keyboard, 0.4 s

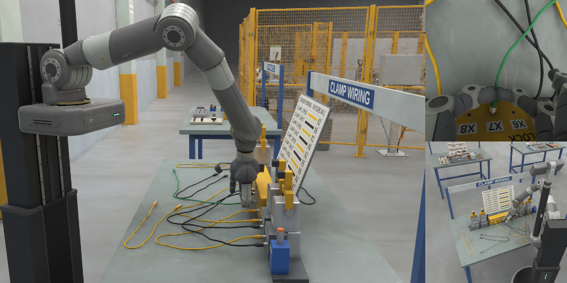R 110 513 1290, 1 98 19, -6 -19 98, 0, tips 0 -13 158, 30 95 176, 0 8 160, -30 96 176. Base. Camera 1409, 0 22 97, 100 0 0

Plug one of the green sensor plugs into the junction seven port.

> d4 r5 l1 index 0 -1 1 middle 0 -1 0 ring 0 -1 1
